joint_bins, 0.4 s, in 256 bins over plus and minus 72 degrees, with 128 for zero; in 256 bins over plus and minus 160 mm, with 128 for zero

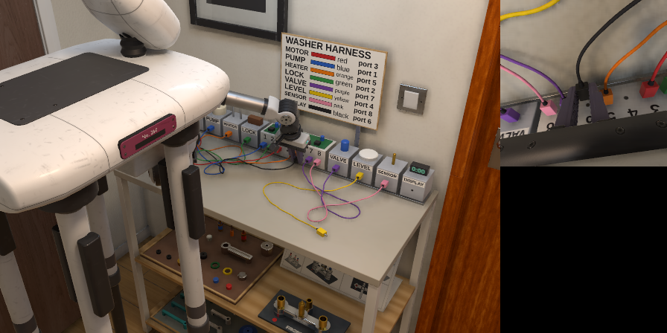R joints -46 98 104 104 104 64 117, 814 -39 49, 35 0 -94, 0 100 0, 17. Torso joints 678. Base. Camera -544 -790 965, 70 49 -52, 57 -82 -1

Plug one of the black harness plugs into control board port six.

129 128 128 126 128 128 129 0 128 128 128 128
